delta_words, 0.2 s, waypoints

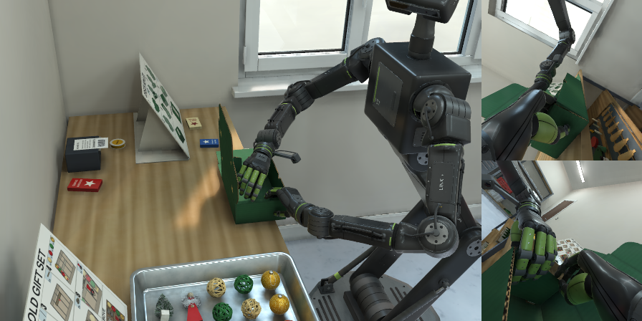R 50 904 1334, -37 74 -56, -2 -61 -79, 0, tips 12 47 119, 25 62 126, 5 59 125, -12 55 121, -27 57 109. L 130 947 1330, -53 72 44, 10 57 -81, 13, tips 15 -36 125, 20 -68 125, 4 -61 125, -12 -68 121, -28 -73 109. Base. Camera 1791, 1 51 86, 100 -2 0

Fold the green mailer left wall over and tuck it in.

R left 2 up 1 away 5 tipaway 0t500501500i500498500m500505502r500499500l500500500 L down 3 ccw 1 tipright 1 close 12t496495498i500500501m500504501r500501501l502509500 B500500500
